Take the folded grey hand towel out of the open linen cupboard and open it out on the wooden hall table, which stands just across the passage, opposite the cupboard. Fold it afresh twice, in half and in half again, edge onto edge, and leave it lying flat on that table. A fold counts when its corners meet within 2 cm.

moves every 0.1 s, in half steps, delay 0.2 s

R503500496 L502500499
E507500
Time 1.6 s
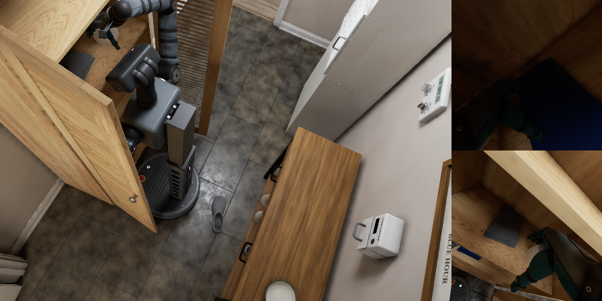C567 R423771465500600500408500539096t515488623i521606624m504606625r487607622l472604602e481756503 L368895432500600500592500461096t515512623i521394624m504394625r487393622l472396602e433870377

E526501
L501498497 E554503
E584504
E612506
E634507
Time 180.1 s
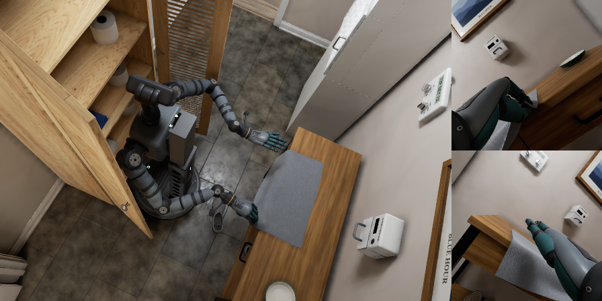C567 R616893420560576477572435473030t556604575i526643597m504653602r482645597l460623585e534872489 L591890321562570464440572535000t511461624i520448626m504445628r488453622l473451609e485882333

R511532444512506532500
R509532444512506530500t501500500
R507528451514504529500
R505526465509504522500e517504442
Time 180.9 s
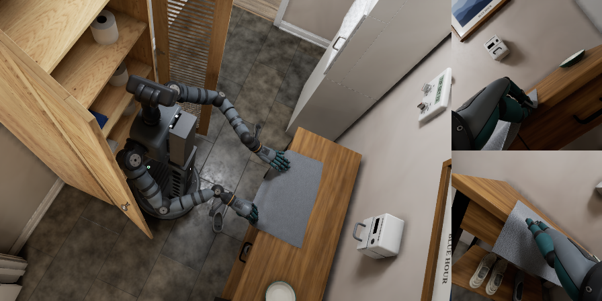C567 R620906403529595488587468462029t555604574i526643597m504653602r482645597l460623586e544869469 L591890321562570464440572535000t511461624i520448626m504445628r488453622l473451609e485882333

R524502490
R534500487
R533498485
R523498488
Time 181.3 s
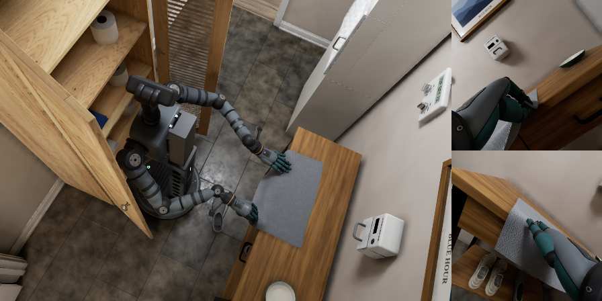C567 R624908402530595487587468462030t556604574i526643597m504654602r482645597l460623586e545868464 L591890321562570464440572535000t511461624i520448626m504445628r488453622l473451609e485882333

R509498495
hold
hold
hold
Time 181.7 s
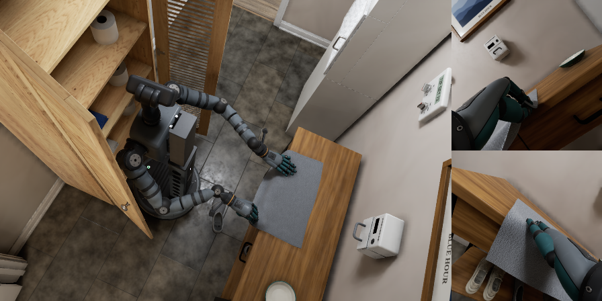C567 R628908400530595487587468462030t556604574i526643597m504654602r482645597l460623586e546867460 L591890321562570464440572535000t511461624i520448626m504445628r488453622l473451609e485882333

hold
hold
hold
hold
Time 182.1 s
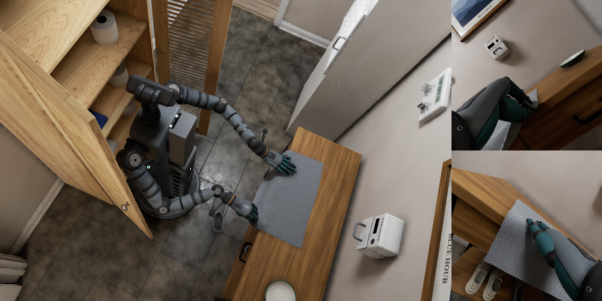C567 R628908400530595487587468462030t556604574i526643597m504654602r482645597l460623586e546867460 L591890321562570464440572535000t511461624i520448626m504445628r488453622l473451609e485882333

hold
hold
hold
hold
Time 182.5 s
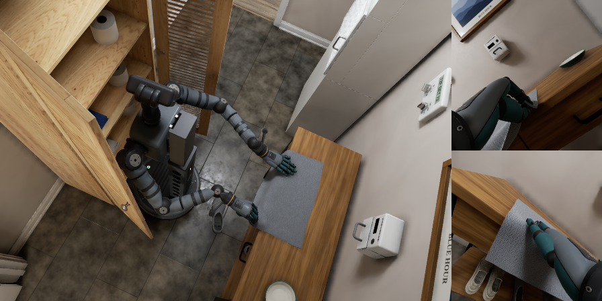C567 R628908400530595487587468462030t556604574i526643597m504654602r482645597l460623586e546867460 L591890321562570464440572535000t511461624i520448626m504445628r488453622l473451609e485882333

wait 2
R498500501
R501506502 L498500501500502500500
R503510501 L500502500
R514508498500502500500 L505504496499498498500
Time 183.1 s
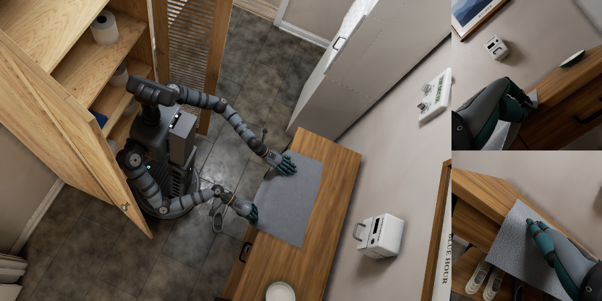C567 R629908400530595487587467462030t556604574i526643597m504654601r482645597l460623586e546867460 L591890321561570463440571536000t511461624i520448626m504445628r488453622l473451609e485882333

R527506491500504500500m501499501 L512504492499496498500
R534506489500506500500 L516504491500496500500
R534504489499506498500m501498502r501499501 L517504493500496500500
R531502492499504498500m501497502e500490441 L515502493500496500500
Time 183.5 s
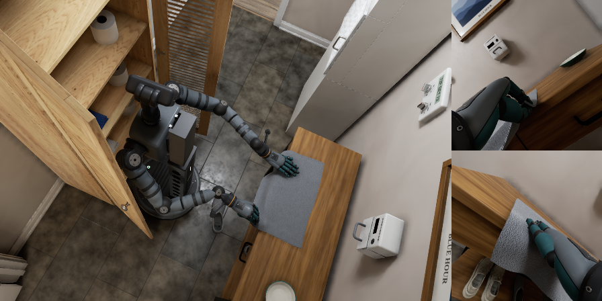C567 R634909398531594486585466460031t556604574i526644596m504655600r482646597l460623586e547865454 L593891320563570465440572534000t511461624i520448626m504445628r488453622l473451609e487882333

R531500492499502498500m500497503e492492425 L513500496500496500500
R517506494499502498500i501499501e492494437 L510500497500496500500
Re495498472
R494504502503500501500
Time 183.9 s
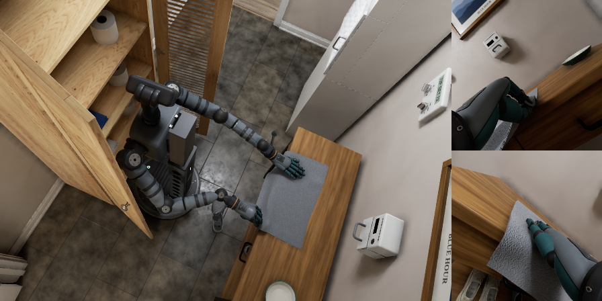C567 R641909396532593483583464459030t556604574i527644597m505654601r483645597l460623586e546864442 L597892318563570466438572533000t511461624i520448626m504445628r488453622l473451609e488880334

Rr499500501
Ri500499501m500497503
Rr499499501
hold
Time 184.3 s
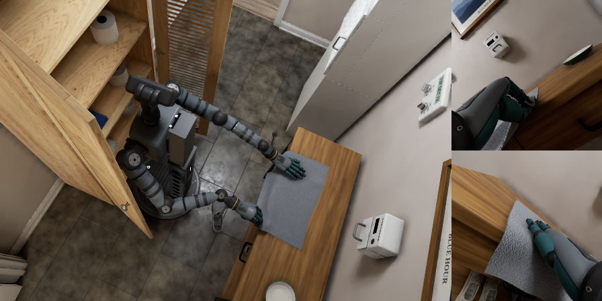C567 R641910396533593483583463458030t556604574i527644596m505654601r483646597l460623586e545864441 L597892318563570467438572532000t511461624i520448626m504445628r488453622l473451609e488880334

Rm500497504
hold
hold
Rm499497504
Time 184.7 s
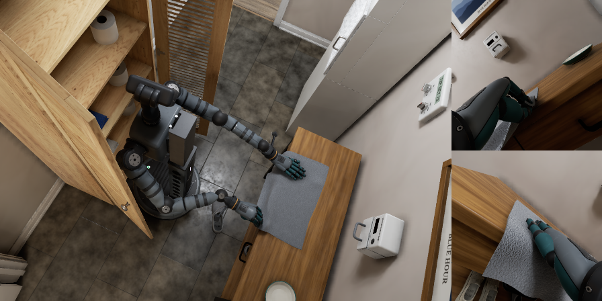C567 R641910396533593483583463458030t556604574i527644596m505654601r482645597l460623586e545864441 L597892318563570467438572533000t511461624i520448626m504445628r488453622l473451609e488880334

Ri499499502r499499501
Rm499496504
hold
hold
Ri500499501m500496505r500499501
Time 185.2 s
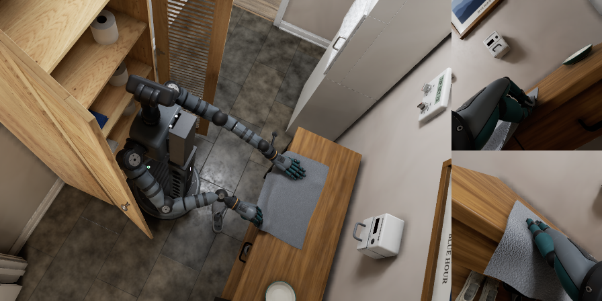C567 R642910396533593483583463459030t556604574i526644597m504654601r482645597l460623586e545864441 L597892318563570467438572532000t511461624i520448626m504445628r488453622l473451609e488880334

Ri500499500
hold
Ri500499501
hold
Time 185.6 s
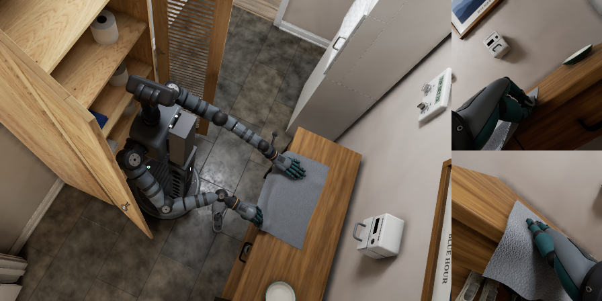C567 R642910396533593483583463459030t556604574i526644597m504654602r482645597l460623586e545864441 L597892318563570467438572533000t511461624i520448626m504445628r488453622l473451609e488880334

Rr500499501
Ri501499501m500495505
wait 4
Rr500500501
hold
Rm499495505
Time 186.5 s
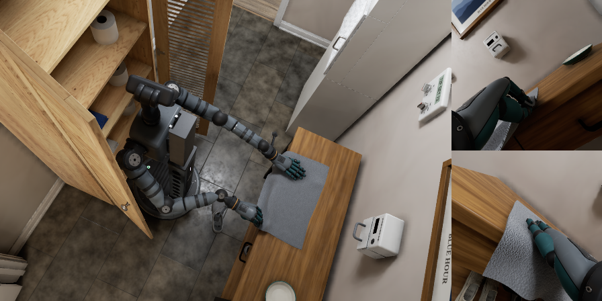C567 R642910395533593483583463458030t556604574i527643597m505654602r482645597l460623586e545864441 L597892318563570467438572533000t511461624i520448626m504445628r488453622l473451609e488880334

Rr501500500
Rr500501498
Ri500499501
Rm499495506r500499500
hold
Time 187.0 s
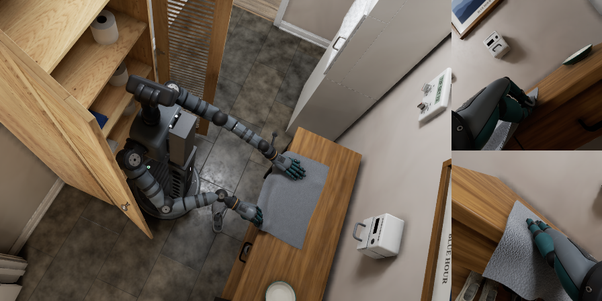C567 R642910395533593483583463458030t556604574i527643597m505654601r482646597l460623586e545864441 L597892318563570467438572533000t511461624i520448626m504445628r488453622l473451609e488880334

Rr500499501
hold
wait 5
L482494508499508498500
L464490514497516497500
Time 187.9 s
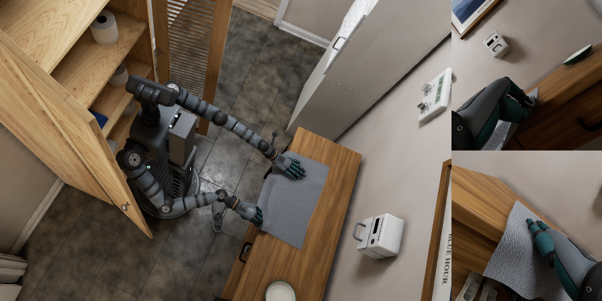C567 R642910395533593483583463458030t556604574i527643597m505654602r482645597l460623586e545864441 L597892318563570467438572533000t511461624i520448626m504445628r488453622l473451609e488880334

L457494518496518495500
L461502517497516497500
Rm499495506 L476502510499510498500
Ri500500501
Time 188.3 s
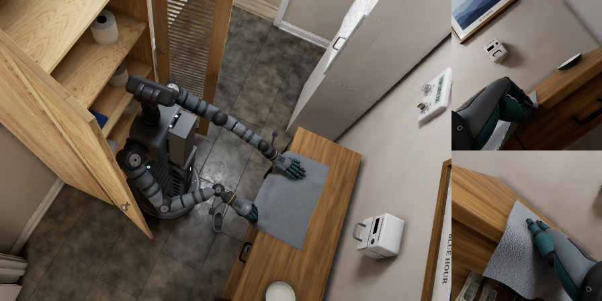C567 R642910396533593483583463458030t556604574i527643597m504654602r482645597l460623586e545864441 L589891321561567458445574538000t511461624i520448626m504445628r488453622l473451609e485884336

hold
hold
Ri501500500m499495505
Ri500501499
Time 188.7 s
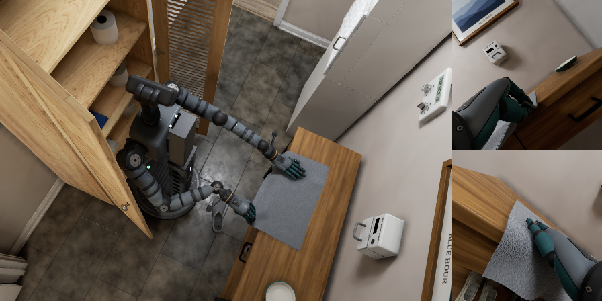C567 R641910396533593483583463459030t556604574i527644597m504654602r482645597l460623586e545864441 L588891322560567457445574539000t511461624i520448626m504445628r488453622l473451609e485885336

Rm499494505
Ri500501499m499494505
hold
hold
Ri500500499m499494506
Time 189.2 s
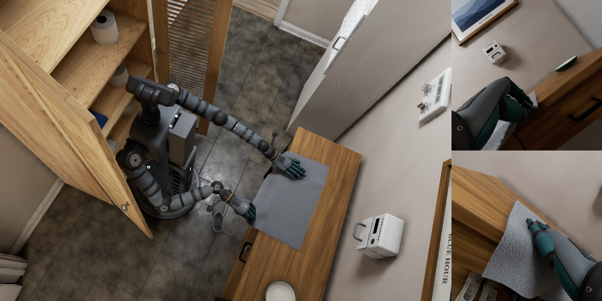C567 R642910396533593483583463458030t556604574i527645596m504653601r482645597l460623586e545864441 L588891322560567457445574539000t511461624i520448626m504445628r488453622l473451609e485885336

hold
Rm499494507
Rr500500501 Lt505483494i500512495m500509495r500499500l500499500
Lt504494497i501502499m500500497r499492501l498493501
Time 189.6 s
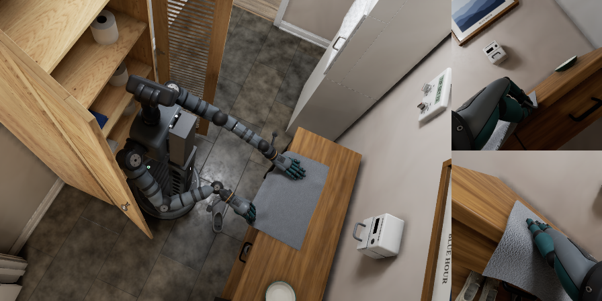C567 R642910396533593483583463459030t556604574i527644597m504653601r482645597l460623586e545864441 L588891322560567457445574539000t511461624i520448626m504445628r488453622l473451609e485885336

Rm500495506 Lt504511500i501486501m500485500r499483501l497481501
Lt503520500i500478499m501482498r499475500l500475500
Ri500501497 Lt503523501i500478499m501484499r500482499
Ri500502496 Lt500514500m500490498r501491499
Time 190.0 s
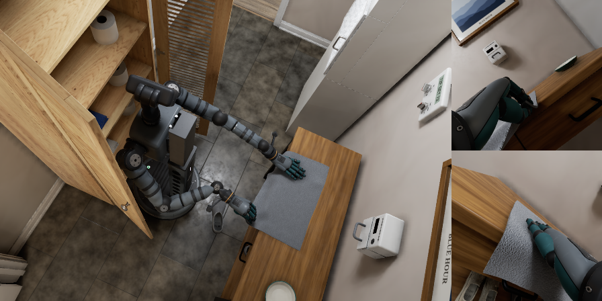C567 R642909396533593483583463459029t556604574i527643597m504653602r482645598l460623586e545864441 L588891322560567457445574539009t514464624i521443626m504439627r487442623l470439610e485885336

Ri500502496 Lt500505500i500495500r501494499l501495499
Ri500502495
Ri501503493
Ri501504492
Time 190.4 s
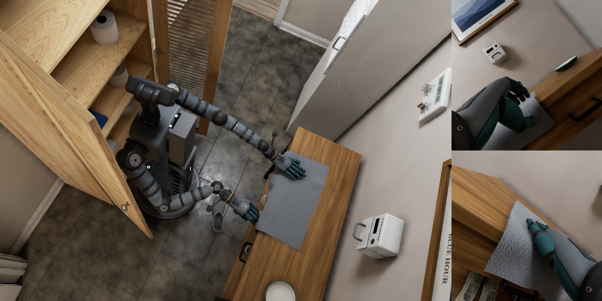C567 R642909396533593483583463459029t556604574i527643597m504653602r482645598l460623586e545864441 L588891322560567457445574539042t515482624i521424625m504425625r487427622l472424609e485885336

Ri500502496m500495505 L494502506
Ri500498503 L480506521500502500500
Ri500499503 L469508540
Ri500497504r500500499 L470502556504498505500
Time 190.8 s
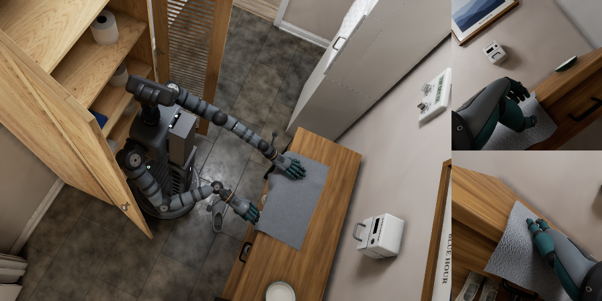C567 R642910395533593483583463459031t556604574i527647591m504653602r482645598l460623586e545864441 L587891323560567457446574539043t515482624i521425626m504425625r487424621l473422609e484886337

Ri500498503 L474496557505496509500
L486496534
L495500510501498502500
Rm501495506
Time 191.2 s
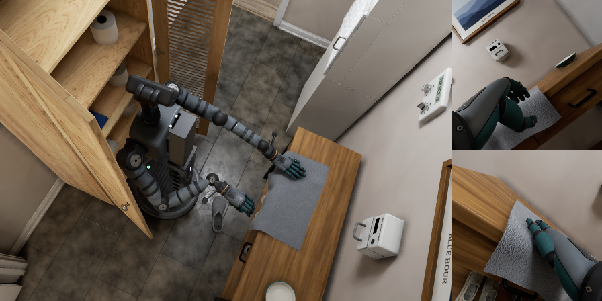C567 R641910396533593483583463458030t556604574i527644596m504653602r482645597l460623586e545864441 L581892334558570459442571540043t515482624i521425626m504425625r487424621l473422609e483888339

Rr500500501
hold
Ri499500501
Rr500499500
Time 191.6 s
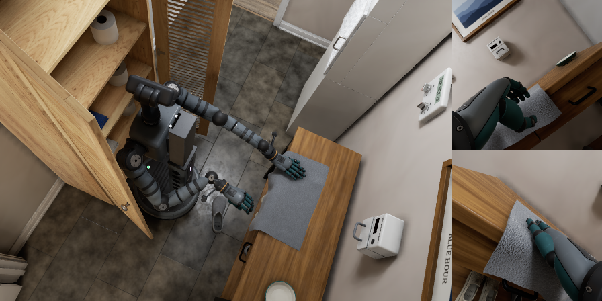C567 R641910395533593483583463458030t556604574i527644596m504654602r482646597l460623586e545864441 L581892334558571460442571540043t515482624i521425626m504425625r487424621l473422609e483888339

Rr500501498 L500498500t503498500i500497500
Ri500499500r500500499 Lt525487499i501481499m500490502r500496501
Rr500500501 Lt547465488i503457491m500466502r499485501l497492499
Rr500499501 Lt550445471i505446481m500445493r497453493l493479494
